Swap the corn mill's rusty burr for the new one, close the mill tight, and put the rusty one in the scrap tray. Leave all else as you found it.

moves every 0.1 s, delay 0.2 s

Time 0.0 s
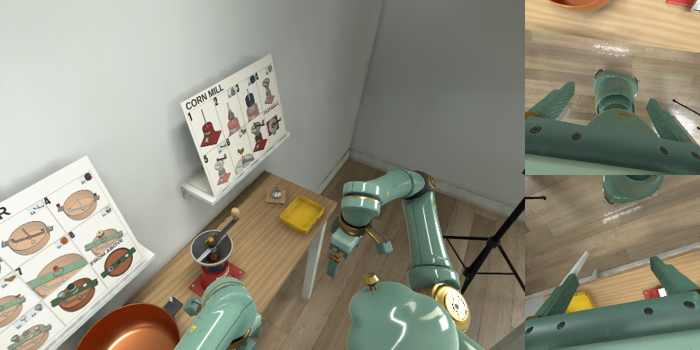C541 R554672367499600500435499424110e606647406 L485676310500600501565499576110e456626244

hold
R501498499 L501498499
R501493499e503493498 L501493499e504491497
R501487499e505485496 L501487499e507483496
R502482498e506480494 L502482498501500501500e508478495
R502479498501500501500e507477494 L502478499e509476495
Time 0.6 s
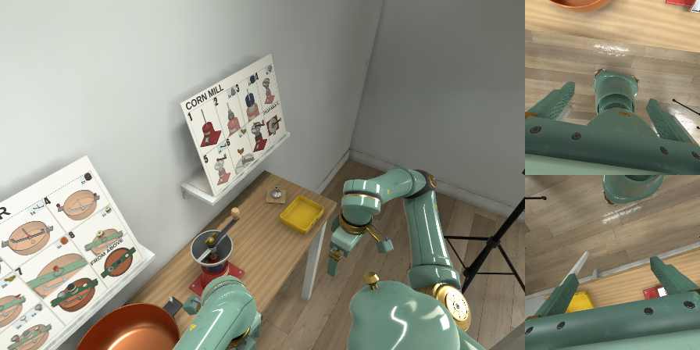C541 R554669367499600500435499424110e607646406 L485674310500600501565499576110e456624244

R501475499e506474493 L501474500e510474496
R500473500e505473493 L500474499e510474496
R500475500e505474493 L500475499e509475496
R501478499e505476494 L501478499e507477497
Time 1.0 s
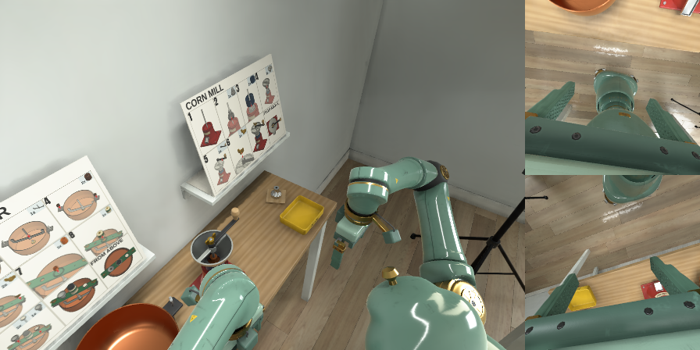C541 R554659366498600501435499424110e609636403 L486663310500600502565499576110e461614242

R501479500e505477494 L501479500e506478498
R500479500e505477494 L500479500e506478498
R500478500e504477494 L500478500e507478498
R500479500e503478495 L500480500e506479498
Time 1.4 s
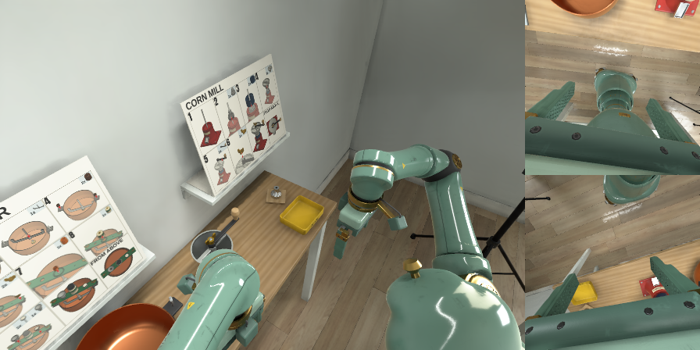C541 R554650366498600501435499424110e612625400 L486654310500600502565499576110e464603240

R500480500e504478495 L500480500e505479498
R500480500e504477495 L500479500e505479498
R500479499e503477495 L500479499e505479498
R500479499500500500500e503478496 L500480499e505479499
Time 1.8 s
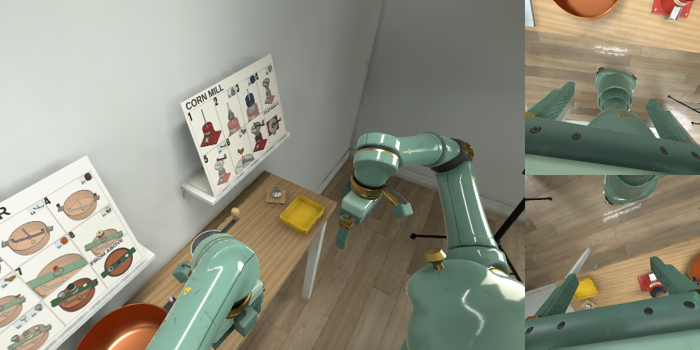C541 R554641366498600501435499424110e613615398 L486644310500600502565499576110e467594240

R500479500e503477496 L500480500e505479499
R500480501e503477496 L500480500500500500500e505479499
R500479500e503477495 L500478500e505478499
R500479500e503477496 L500479500e505479500
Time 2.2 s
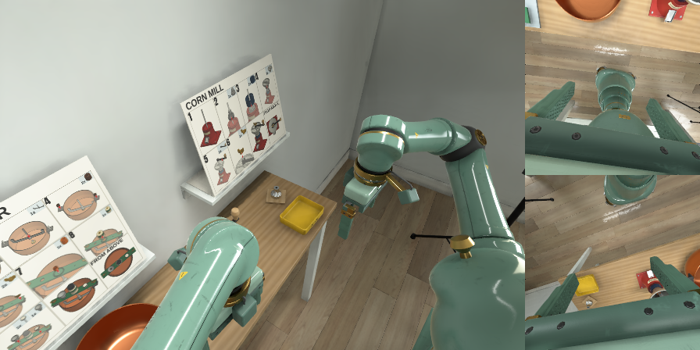C541 R554631366498600500435499424110e615605396 L486636310500600502565499576110e469585239

R500481500e503478496 L500482500e504480500
R500485500500500500500e503481497 L500485500e502482500
R500491500e502486498 L500490500e501487500
R499496500 L499496500
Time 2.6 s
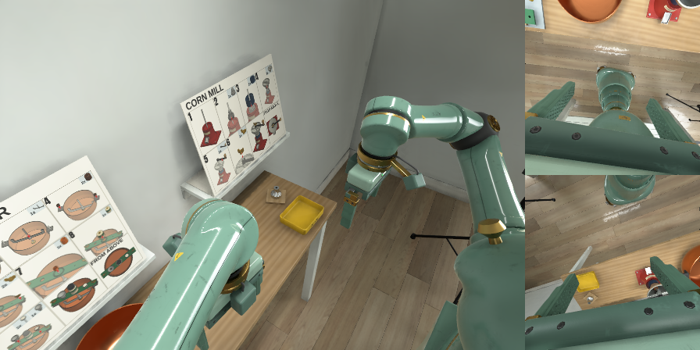C541 R554623366498600500435499424110e616595394 L486627310500600502565499576110e471575239

hold
R500499500 L500499500500500499500
hold
hold
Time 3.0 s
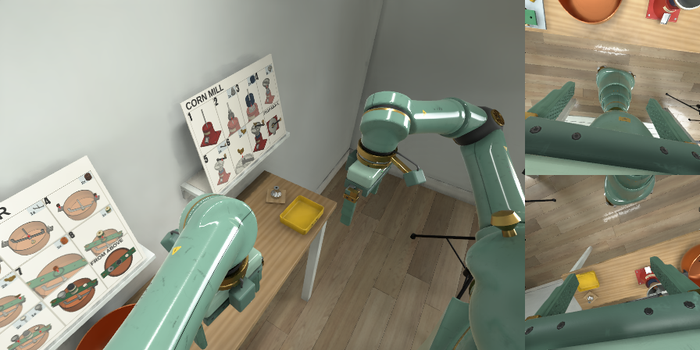C541 R553622367499600500435499424110e616591393 L485626310500600501565499576110e471572239

hold
R500500499499500500500
R499502497497498500500
R499504494495497500500e501501501
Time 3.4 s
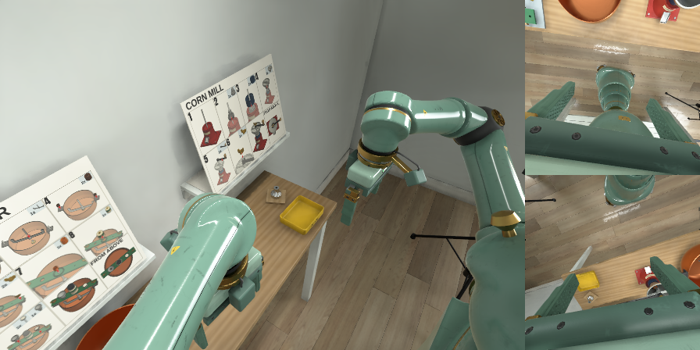C541 R554622367498600500435499424110e616591393 L486626310501600501565498576110e471573239

R498507490493495500500
R497510485490494501500e502504501
R496511481486493502500e504506501
R495511477483493503500e504508502
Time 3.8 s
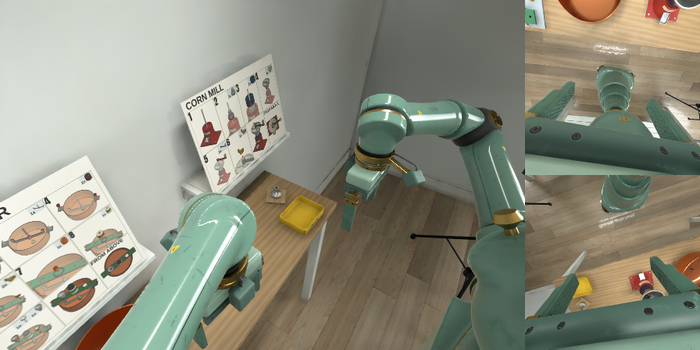C541 R553624363499600491440492421110e616592394 L486626310500600502565499576110e471572239

R494510471480494504500e504509503
R493507466476496505500e505510504
R492503463473498506500e506512504
R489498462470501507500e506512503
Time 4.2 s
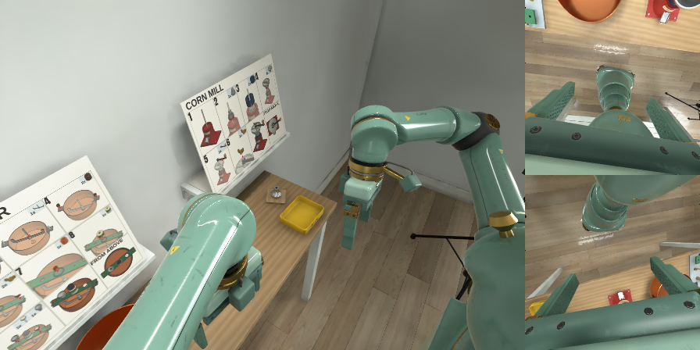C541 R550630353496594465448468421110e617595395 L485626310501600501565498576110e471573239

R485492463467506507500e507514503
R480485466466511506500e507514503
R476480473465515504500e507513502
R471477483464520503500e509515502
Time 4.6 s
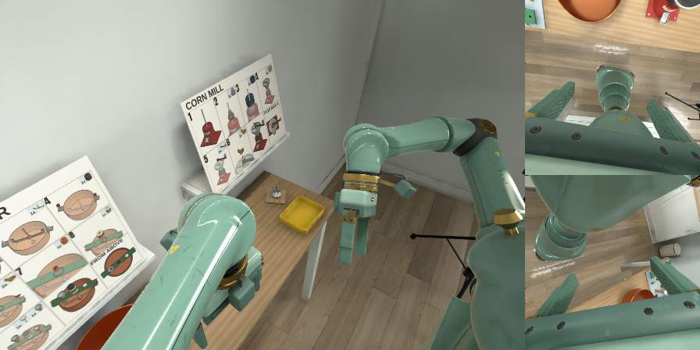C541 R544629338486568428450432446110e619600396 L485626310501600501565499576110e471572239

R466478496465525500500e510517502
R463482509467529497500e510516501
R461491521469531493500e509514500
R462501532471533489500e510512499
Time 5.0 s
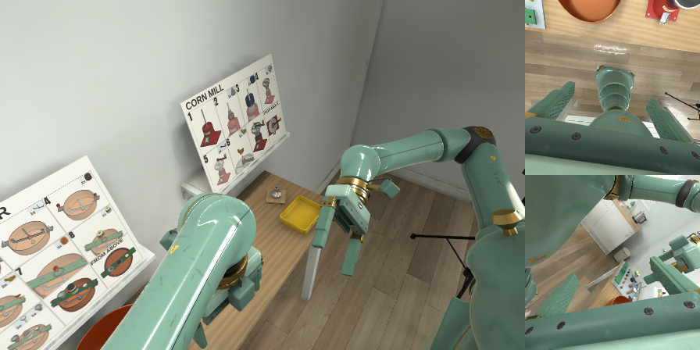C541 R531621332458526413443418503110e622606397 L485626310501600502565498576110e471572239

R465514539474533485500
R472526543477532482500e510512500
R480537544480531480500
R488545541483529478500
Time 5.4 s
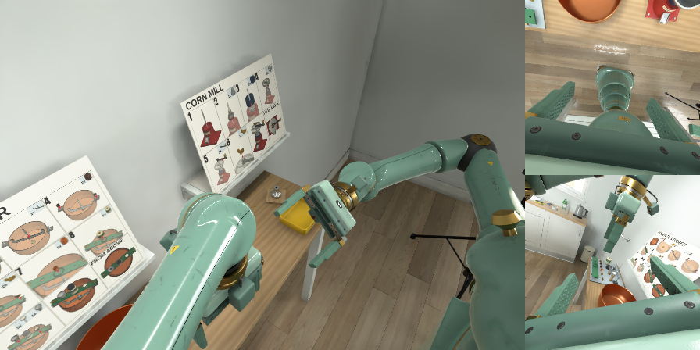C541 R516624346424505436445442560110e626612397 L485626310501600501565499576110e471572239

R496550537486525477500
R504550531488521478500
R509548524490518479500e508506499
R512543517492515481500
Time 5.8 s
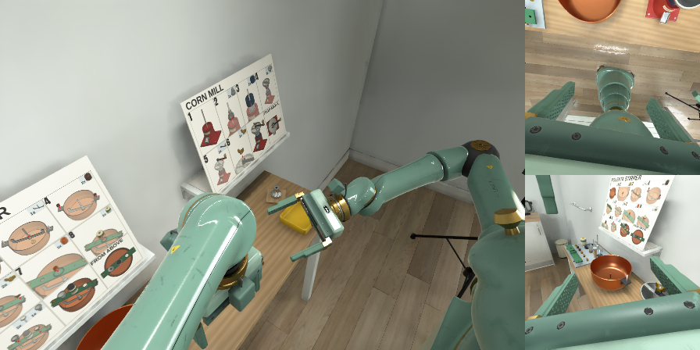C541 R512643362408521467462476589110e629616397 L485626310501600501565499576110e471572239

R513538511493511483500
R512528508495508487500
R509520505497506490500
R506511502498503494500e501502499
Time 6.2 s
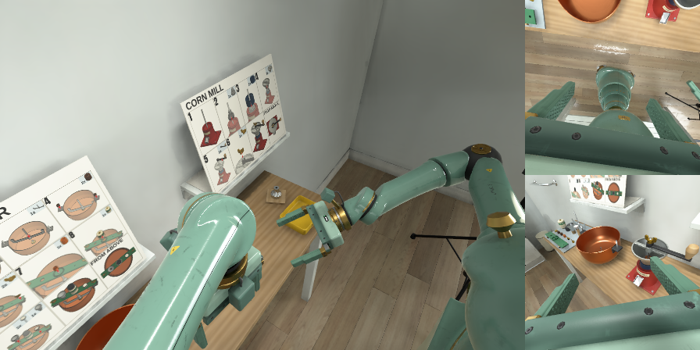C541 R517660369411542481477496597110e632618397 L485626310501600502565498576110e471573238

hold
hold
hold
hold
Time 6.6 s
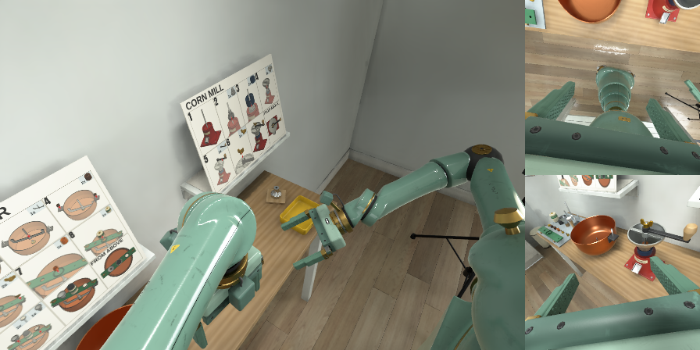C541 R519664370414548483481500598110e632619396 L485626310500600501565499576110e471572239

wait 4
R500499499
hold
hold
hold
B501500500
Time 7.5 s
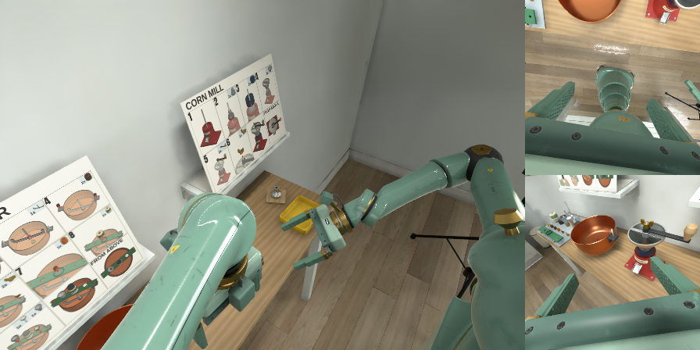C541 R519664369414548483481499598110e632619396 L485626310501600501565499576110e471572239

B504498500
B507496500
B511495500
B515493500
B519491500
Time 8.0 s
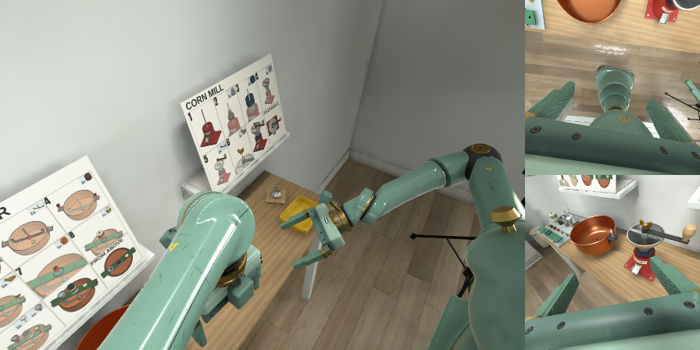C541 R518664371414548483481499598110e632619398 L485626312501600502565498576110e470572240

B522490500
B524489500
B525488500
B527487500
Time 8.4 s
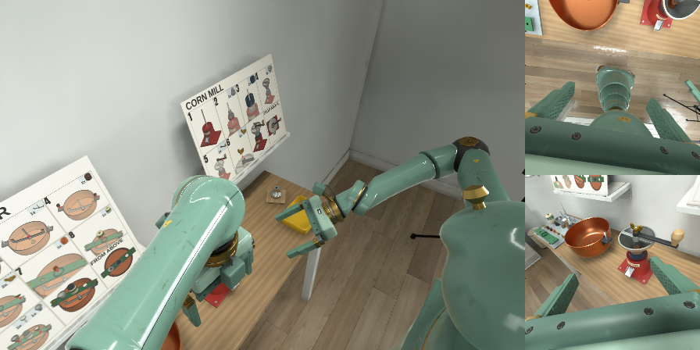C541 R515664379414548483481499598110e628619406 L481626320501600502565498576110e466572248

B528487500
B528487500
B528487500
B527487500
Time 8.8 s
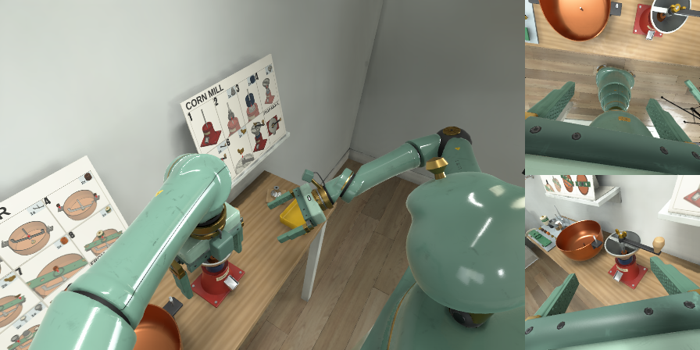C541 R510664391414548483481499598110e623619418 L476626332501600502565499576110e461572260

B525488500
B523489500
B521490500
B518491500
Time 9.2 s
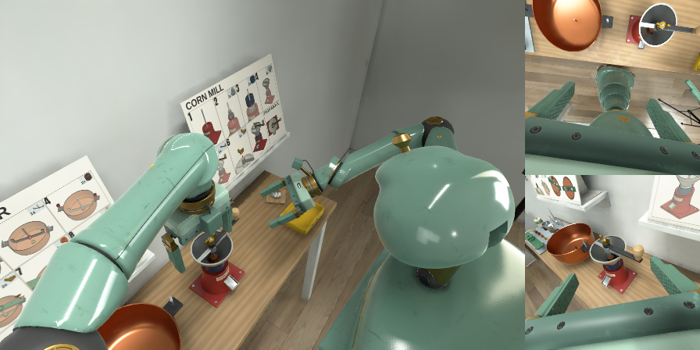C541 R504664403414548483481500598110e618619429 L471626344501600501565499576110e456572272

B514493500
B510496500
B506497499
hold
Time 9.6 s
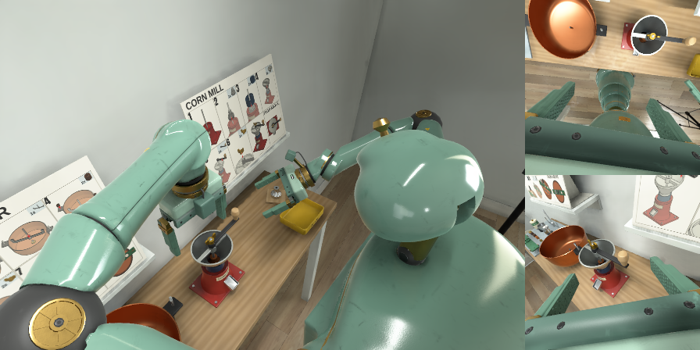C541 R501664411414548483481500598110e614619438 L467626352501600501565499576110e453572280

hold
hold
hold
hold
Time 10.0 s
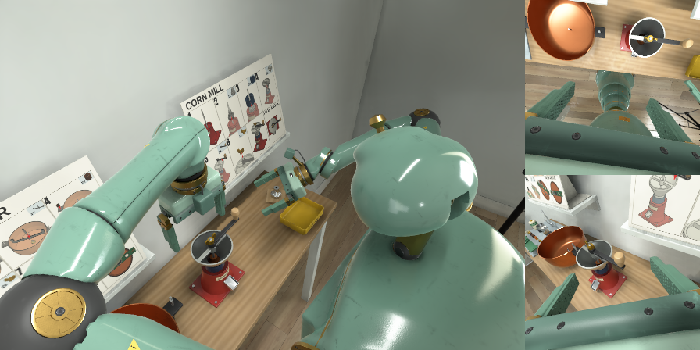C541 R500664412414548484481499598110e614619439 L467626353501600501565499576110e452572282

hold
hold
L500500500500502500500
L500500501500504500500
L500501501500506500500
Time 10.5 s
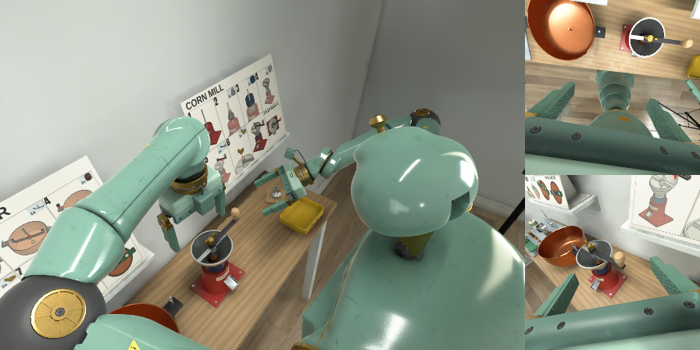C541 R500664412414548484481499598110e614619439 L467626353501600501565499576110e452572282

L500502502500510500496
L500503503500514500500
L500504504500517500497
L500504504500518501500
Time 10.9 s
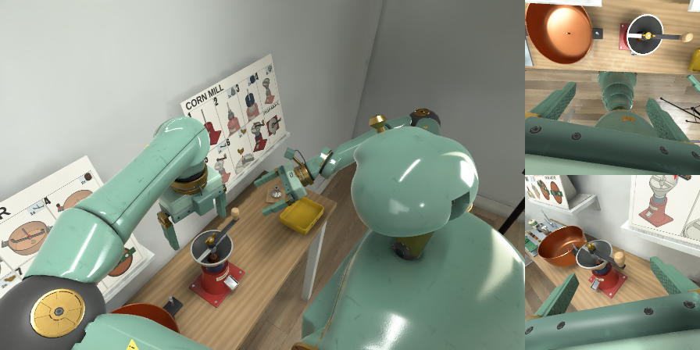C541 R500664412414548484481499598110e614619439 L467626354501600501573498569106e451573282

L500504504500519501500
L501503504500519500500
L500503504500519500495
L500504504500519500500
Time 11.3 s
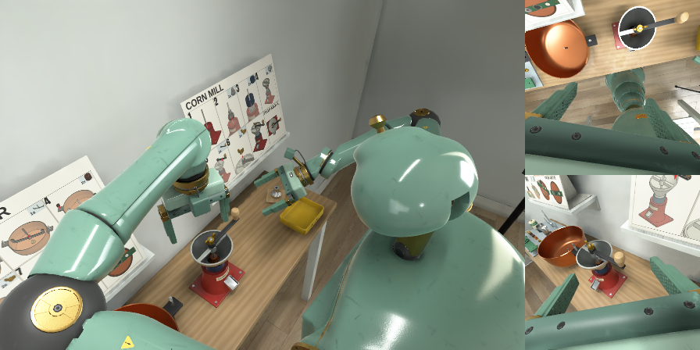C541 R500664412414548484481499598110e614619439 L467628356500600501588499547103e449577285

L500504504500519500500
L500504504500519500500
L500504504500519500495
L500504504500519500500
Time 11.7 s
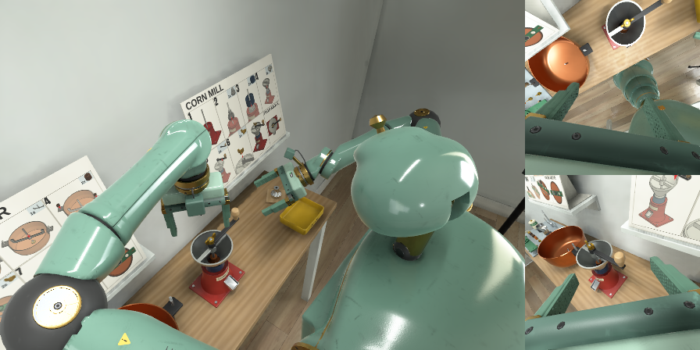C541 R500664412414548484481499598110e614619439 L467630359501600501598499519098e447581288

L500504504500519500500
L500504504500519500500
L500503504500519500495
L500503504500519500500
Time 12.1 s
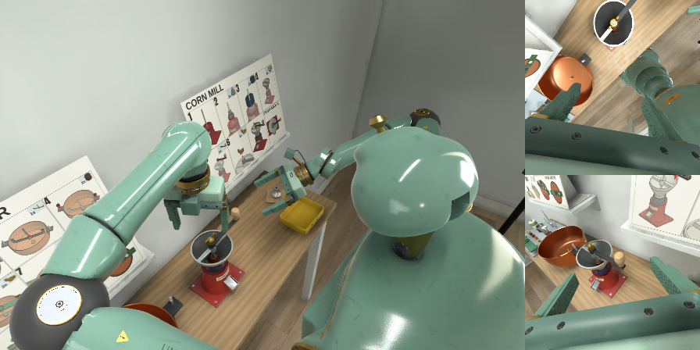C541 R500664412414548484481499598110e614619439 L468632361501600500599499490093e445586291

L500503505500518500500
L500504504500518500500
L501504504501519500495
L500504504501519500500
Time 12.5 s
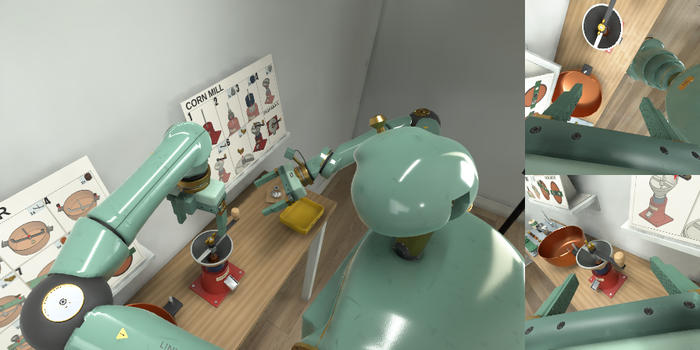C541 R500664412414548484481499598110e614619439 L468633363501600500592499462088e444590294

L500504504500519500500
L499504505500519501500
L499504505500519501495
L500504504500519500500e498514507
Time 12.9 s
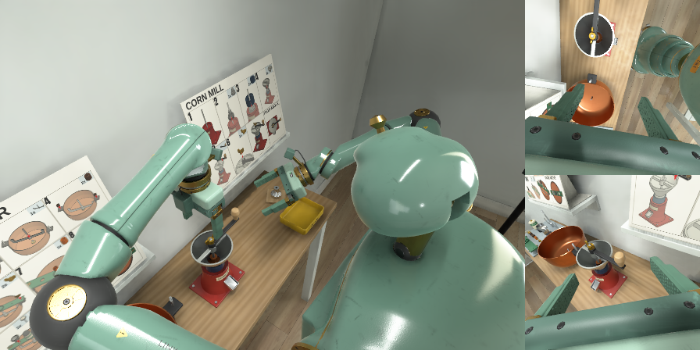C541 R500664412414548484481499598110e614619439 L469635364502600500577499437083e443594296

L501504504500519500500
L501505504500519500500
L500504504500519500495
L500504504500519500500
